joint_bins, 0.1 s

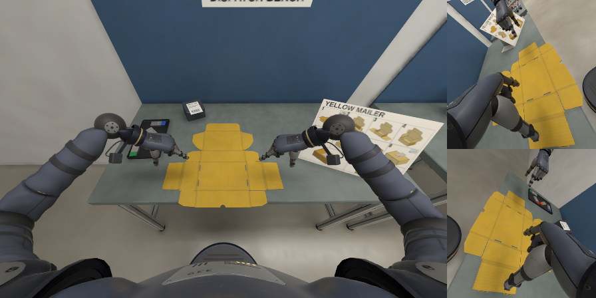R joints 27 51 -24 113 87 -79 -41, 443 -203 169, 1 7 -100, 21 98 7, 71, tips 15 -12 123, 15 105 124, 6 43 77, -10 39 70, -22 38 62. L joints 32 55 -32 112 91 -73 -41, 449 199 169, 2 -7 -100, -21 98 -7, 72, tips 15 12 123, 15 -105 124, 6 -43 74, -10 -40 66, -21 -39 60. Torso joints 791. Base. Head 0 52. Camera 126 0 646, 62 0 -78, 0 -100 0

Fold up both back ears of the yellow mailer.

135 119 121 115 123 127 123 171 128 131 128 128 126 128 128 128 128 128 128 128 128 128 128 133 119 123 115 124 126 122 173 128 126 128 128 130 128 128 128 128 128 128 128 128 128 128 128 128 128 128 128 128
